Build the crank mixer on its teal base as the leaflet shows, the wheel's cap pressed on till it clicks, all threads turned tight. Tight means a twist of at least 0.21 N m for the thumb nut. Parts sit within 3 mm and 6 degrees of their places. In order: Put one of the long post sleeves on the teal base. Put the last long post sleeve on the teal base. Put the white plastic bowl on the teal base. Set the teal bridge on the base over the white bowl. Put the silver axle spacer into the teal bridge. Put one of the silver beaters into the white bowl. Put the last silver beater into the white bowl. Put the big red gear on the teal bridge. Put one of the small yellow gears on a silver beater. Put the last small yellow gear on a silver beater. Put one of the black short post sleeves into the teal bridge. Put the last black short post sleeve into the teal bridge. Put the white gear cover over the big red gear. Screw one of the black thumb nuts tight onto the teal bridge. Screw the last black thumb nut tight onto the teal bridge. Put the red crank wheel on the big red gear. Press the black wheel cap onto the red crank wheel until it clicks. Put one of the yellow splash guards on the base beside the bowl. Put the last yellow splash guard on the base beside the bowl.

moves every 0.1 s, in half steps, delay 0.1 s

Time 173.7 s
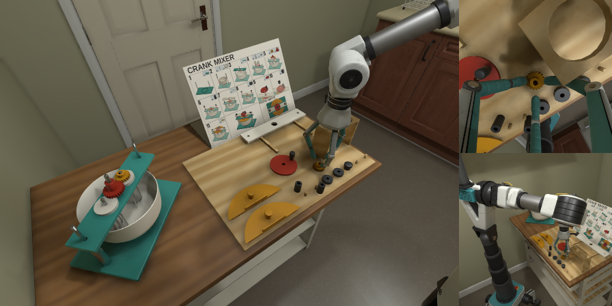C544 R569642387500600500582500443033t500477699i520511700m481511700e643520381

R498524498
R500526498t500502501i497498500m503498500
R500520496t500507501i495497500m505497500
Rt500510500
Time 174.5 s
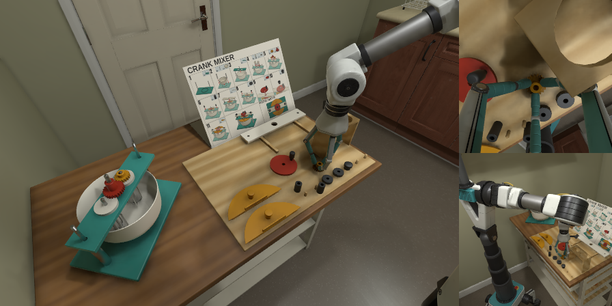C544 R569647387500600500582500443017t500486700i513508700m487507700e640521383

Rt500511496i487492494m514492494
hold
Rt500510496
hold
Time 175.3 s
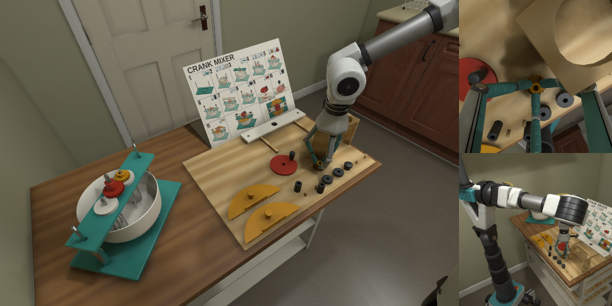C544 R569644387500600500582500443014t500487699i512507699m488507699e642521381

R500382496
R494368494
R484372490500500500500e533488469
R455394477
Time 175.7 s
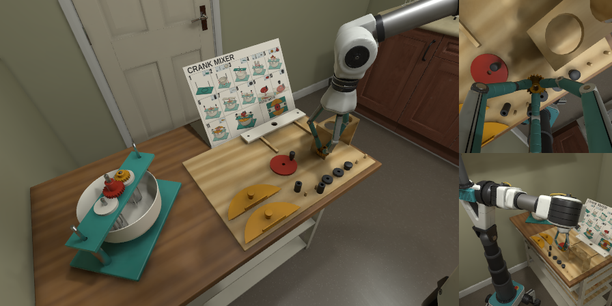C544 R568627387500600500582500443014t500487699i512507699m488507699e648517376

R423422468
R393448459
R377462453
R371470449
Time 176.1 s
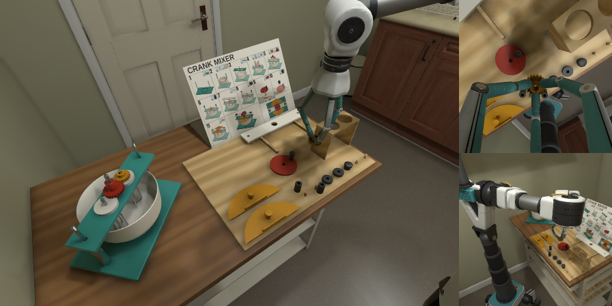C544 R553613381500600500582500443014t500487699i512507699m488507699e640521383

R371472447
R369472447
R369472447
R369472447
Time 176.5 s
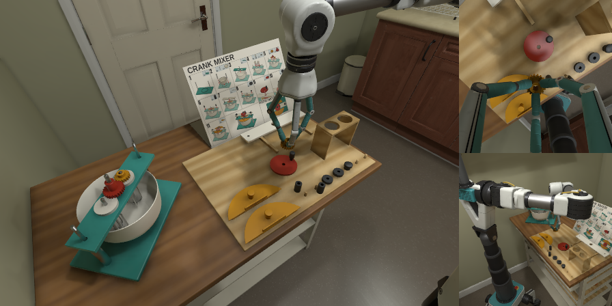C544 R534609374500600500582500443014t500487699i512507699m488507699e623525393

R371472445
R373472445i488492495m512491495e357518523
R373472447e358512513
R373472447e358506503
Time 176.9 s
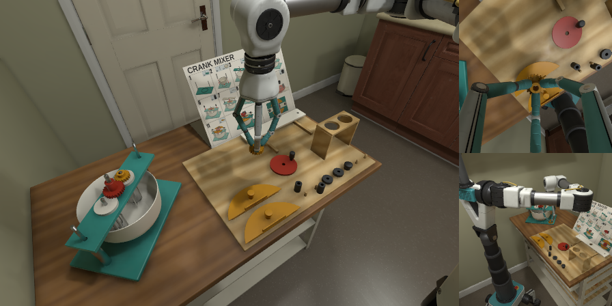C544 R510605365500600500582500443014t500487699i512507699m488507699e590531401

R373472447e358502493
R373472447
R373472447
R373470447
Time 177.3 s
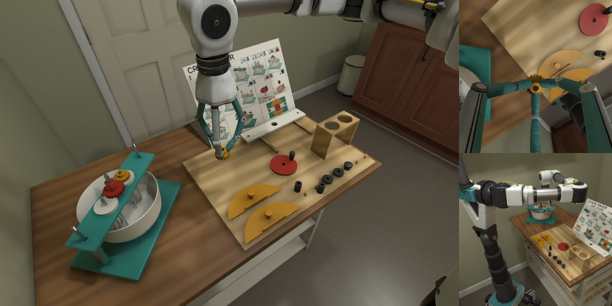C544 R488600358501600500582499443014t500487699i512507699m488507699e565531399

R373470447
R371470447
R371472447
R373472445
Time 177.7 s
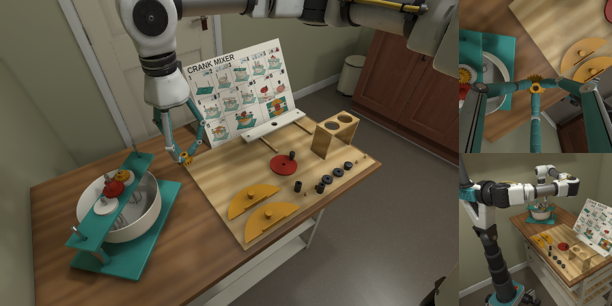C544 R466596350501600500582499443014t500487699i512507699m488507699e543530392

R373472445
R373472447
R373474447
R375482449
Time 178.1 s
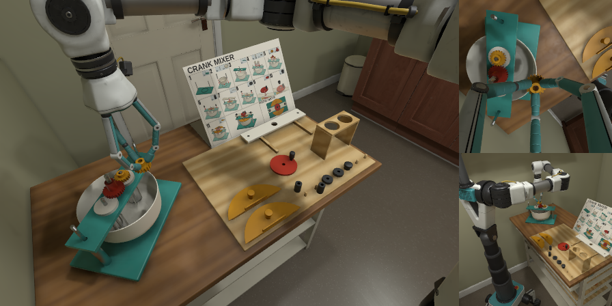C544 R447592343501600500582499443014t500487699i512507699m488507699e528529383

R381496449
R399530456
R423562468
R456578481
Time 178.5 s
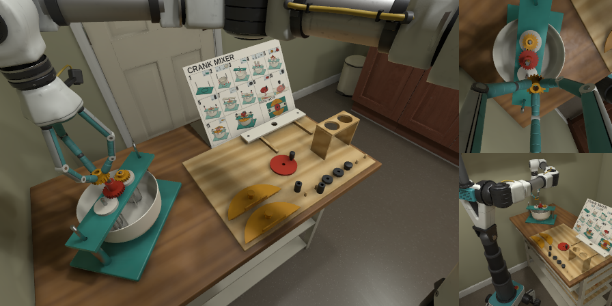C544 R427593335501600500582499443014t500487699i512507699m488507699e511527368

R480572490i489491495
R496546496
R502522498
hold
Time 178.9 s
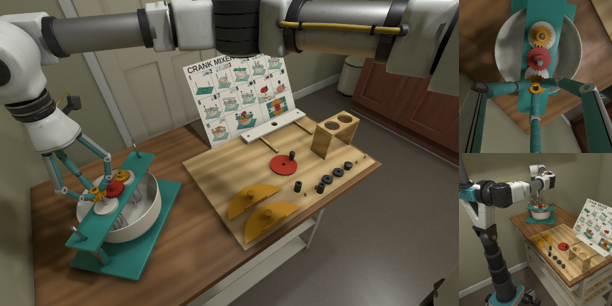C544 R423605334500600500582500443014t500487699i512507699m488507699e507533363

hold
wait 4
R504498496
hold
hold
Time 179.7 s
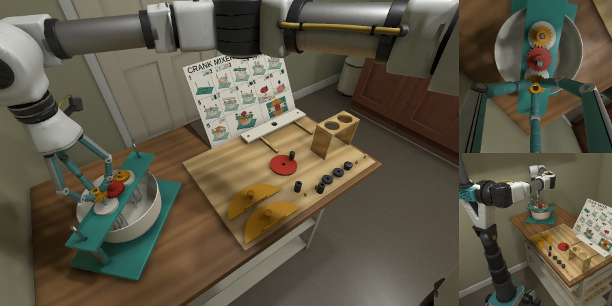C544 R423605334500600500582500443014t500487699i512507699m488507699e508533364

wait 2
R502500498
R504504498
R504508498
R504510498
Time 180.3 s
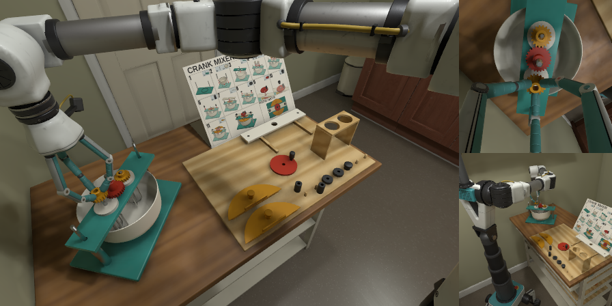C544 R424606334500600500582500443014t500487699i512507699m488507699e508534364

R502510498
R502510498
R500510496
R500512496
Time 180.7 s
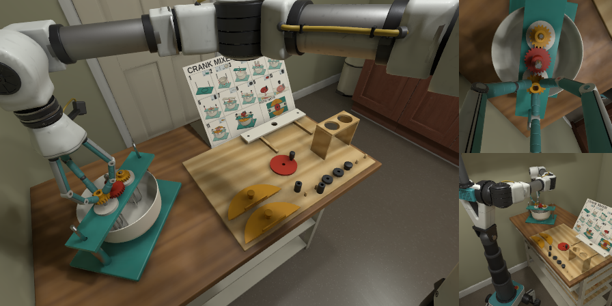C544 R424608334500600500582500443014t500487699i512507699m488507699e508534364

R500512496
R502514498
R502512498
R502512498
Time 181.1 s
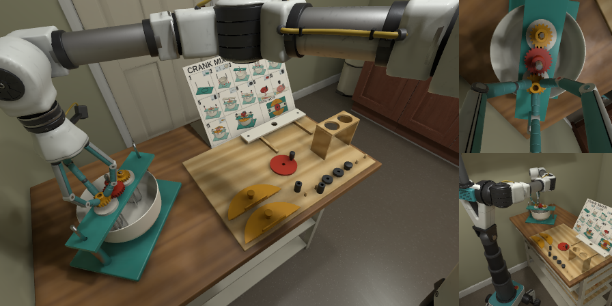C544 R424610334500600500582500443014t500487699i512507699m488507699e508536364

R502512498
R502512496t500507498i492494497m508493496
R502510496t500502499i498498499m502498499
Rt500499500i501500500m499500500
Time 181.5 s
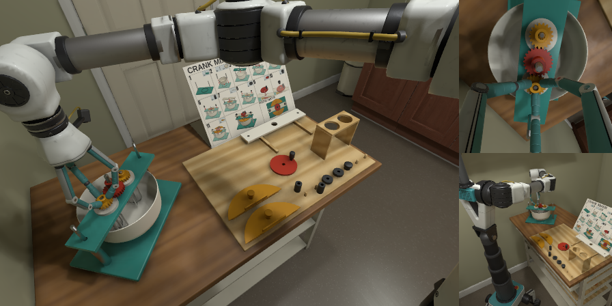C544 R424612334500600500582500443014t500487699i512507699m488507699e508537364

Rt500499500i501501500m499501500
R500498498t500498500i502501500m499501500
Rt500498500i502501500m498501500
Rt500494500i505503500m495503500
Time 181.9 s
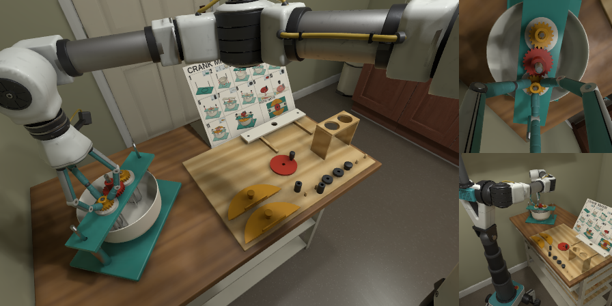C544 R424613334500600500582500443019t500485699i514508699m486508699e508537364

Rt500494500i505503500m494503500
Rm496503500
hold
R502482496
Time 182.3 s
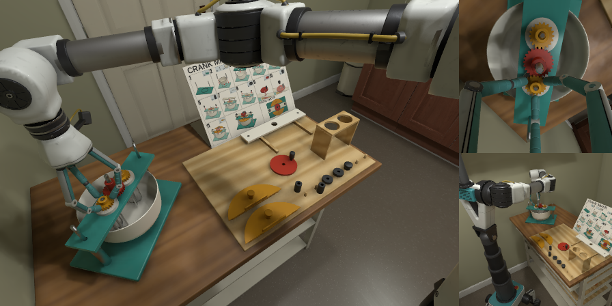C544 R424613334500600500582500443032t500478699i519511699m481511699e508537363

R502458496t500499500
R504430498
R506410498
R522420501
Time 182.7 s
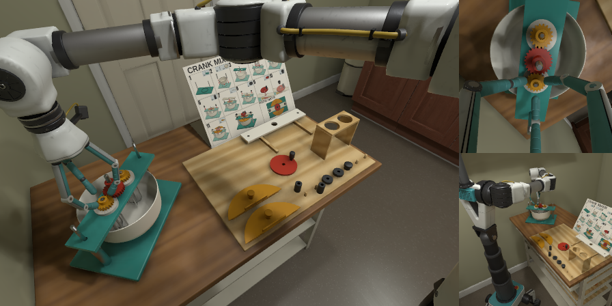C544 R424607334500600500582500443032t500477699i520511699m481511699e508533364

R544448507500502500500
R574486516
R601512526500504500500
R619528529500506498500
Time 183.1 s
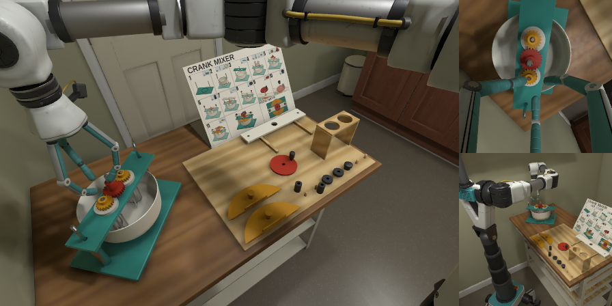C544 R431599336499600500582501443033t500477699i520511699m481511699e516531373

R627534531500506498500
R629536531500506498500
R629536531
R629536531500504498500
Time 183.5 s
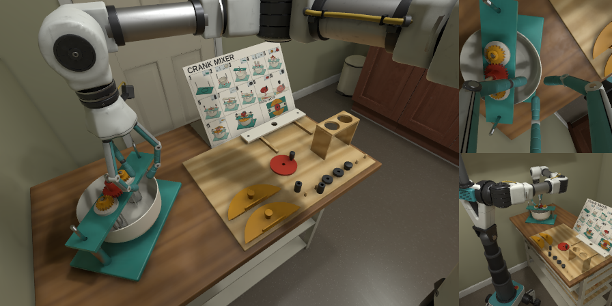C544 R450604341499600501580501440033t500477699i520511699m481511699e528534383

R631536529500506498500
R631536529
R629536531500506498500
R629534531e623504541
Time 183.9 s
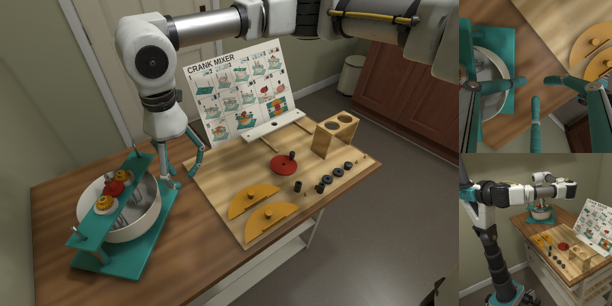C544 R471610346499600501578501438033t500477699i520511699m481511699e547537393

R629534531500506498500e625496535
R629534531
R629536531498506498500
R629536529498506498500
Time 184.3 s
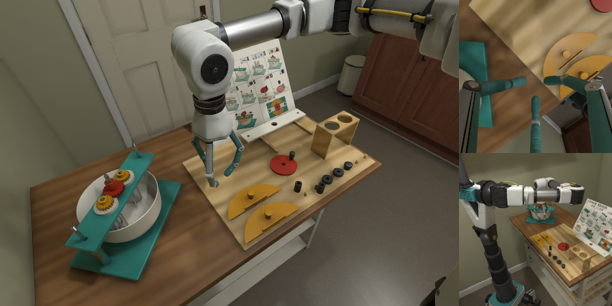C544 R493616351499600501577501436033t500477699i520511699m481511699e567537399

R629536531500506498500
R629534529
R629534531500504498500
R629534531500506498500
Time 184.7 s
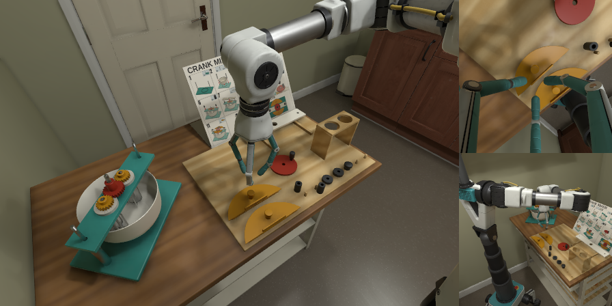C544 R514623357499600500575501433033t500477699i519511699m481511699e590536400

R629536531500506500500
R621540529500506500500
R613548525
R587554520
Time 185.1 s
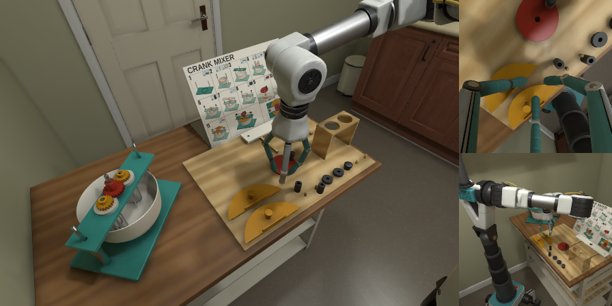C544 R535629362499600500572501431033t500477699i520511699m481511699e613531396

R554558511500502500500
R526546503
R510528500
hold
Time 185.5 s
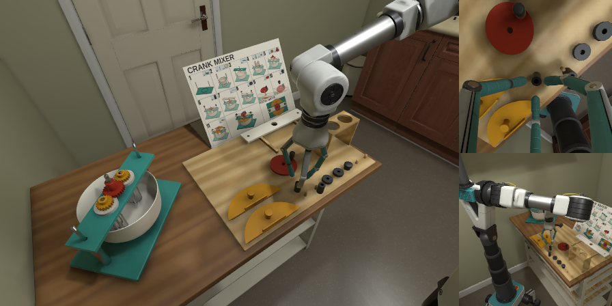C544 R547639365499600500571500430033t500477699i520511699m481511699e622529393

hold
hold
hold
hold
hold
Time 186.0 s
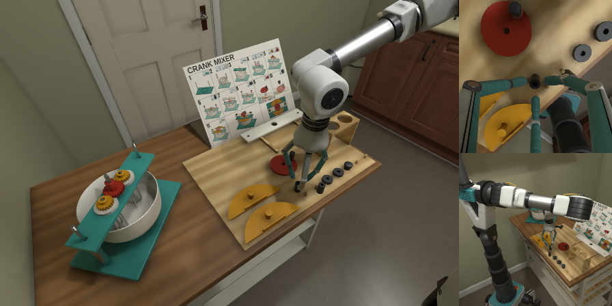C544 R547640365499600500571500430033t500477699i520511699m481511699e622529393

R498498498
hold
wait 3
R500508496
R502520496
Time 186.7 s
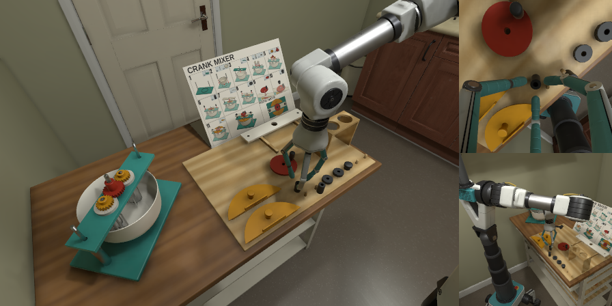C544 R547640365499600500571500430033t500477699i520511699m481511699e622529393

R502530496
R502532496t500502500i498499500m502499500
R500524496t500507500i493496500m507496500
R500514498t500501500i499499500m501499500
